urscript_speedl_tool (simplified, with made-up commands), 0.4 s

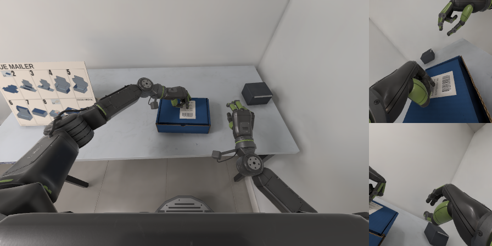R 183 441 368, -5 46 89, 3 -89 46, 23, tips 15 28 124, 24 66 126, 6 65 125, -10 40 66, -22 39 59. L 11 529 465, 42 91 1, -88 41 -26, 0, tips 21 -45 80, 17 -47 124, 6 -43 75, -10 -40 66, -23 -38 60. Base. Head 0 55. Camera 1419, 0 82 57, 100 0 0

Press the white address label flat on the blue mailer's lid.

right: speedl(in_tool([0.000, 0.000, -0.001, 0.00, 0.00, 0.00]), a=5)
right: rq_move(195)
right: set_thumb([0.000, 0.000, 0.000])
right: set_index([0.000, 0.000, 0.000])
right: set_middle([0.000, 0.000, 0.000])
right: set_ring([0.000, 0.000, 0.000])
right: set_little([0.000, 0.000, 0.000])
left: speedl(in_tool([0.092, -0.016, -0.004, 0.00, 0.00, 0.00]), a=5)
left: rq_move(255)
left: set_thumb([0.000, 0.000, 0.000])
left: set_index([0.001, -0.003, 0.003])
left: set_middle([0.000, 0.000, 0.000])
left: set_ring([0.000, 0.000, 0.000])
left: set_little([0.000, 0.000, 0.000])
set_base([0.000, 0.000, 0.000])
set_head([0.00, 0.00])
